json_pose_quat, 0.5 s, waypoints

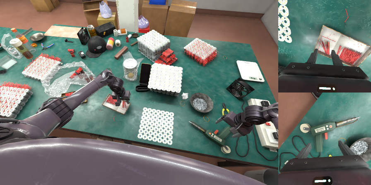R 421 -425 857, 0 0 -100, 61 80 0, 93. L 499 201 787, 3 -9 -100, -9 99 -9, 45. Base. Head 12 58. Camera 124 13 1566, 52 11 -85, 21 -98 0
{"right": {"position": [0.421, -0.425, 0.857], "rotation": [0.000, 0.320, 0.947, 0.001], "gripper": 0.093}, "left": {"position": [0.499, 0.201, 0.787], "rotation": [0.013, -0.044, 0.998, -0.045], "gripper": 0.045}, "base": [0.000, 0.000, 0.000], "head": [0.210, 1.011]}

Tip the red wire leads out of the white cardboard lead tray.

{"right": {"position": [0.421, -0.425, 0.858]}, "left": {"position": [0.505, 0.177, 0.798], "rotation": [0.040, -0.181, 0.971, -0.151], "gripper": 0.050}, "head": [0.208, 1.010]}
